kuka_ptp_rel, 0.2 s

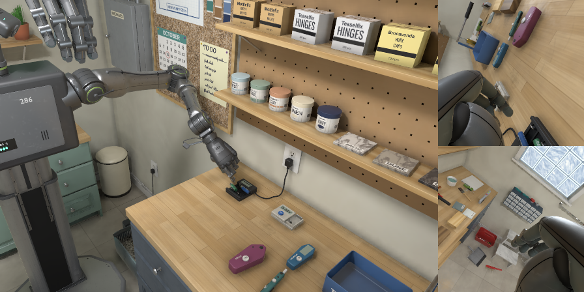R joints 127 7 30 15 -116 27, 677 54 782, 0 0 -100, 100 0 0, 114, tips 18 -13 147, 25 124 148, 5 125 149, -15 125 145, -33 123 122. L joints -19 81 119 36 -50 24, 462 649 117, 7 41 -91, -99 16 0, 36, tips 18 -18 148, 18 -93 149, 7 -52 88, -12 -48 78, -25 -46 71. Torso joints 849. Camera 1284 -136 929, -64 57 -51, 65 76 3

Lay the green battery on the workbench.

L: PTP_REL {A1 -0.71, A2 -1.58, A3 -3.20, A4 -0.58, A5 2.87, A6 -3.88}
L: GRIP(35.8)
